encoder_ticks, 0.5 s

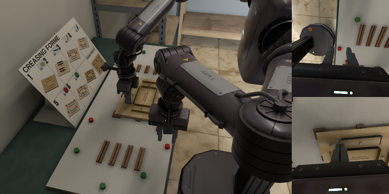R joints 95 -8 -121 61 -64 19 -17, 527 57 60, 0 0 -100, 0 -100 0, 1. L joints 117 72 -124 134 -79 0 59, 334 278 137, 0 0 -100, 100 0 0, 32. Torso joints 778. Base. Camera 295 738 733, 16 -72 -68, -98 -22 0
3129,1952,669,2738,1325,2269,1850,1,3384,2871,635,3576,1152,2048,2725,32,778,0,0,2048

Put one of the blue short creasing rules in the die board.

3125,1951,667,2734,1328,2268,1848,0,3384,2871,635,3576,1152,2048,2725,32,778,0,0,2048
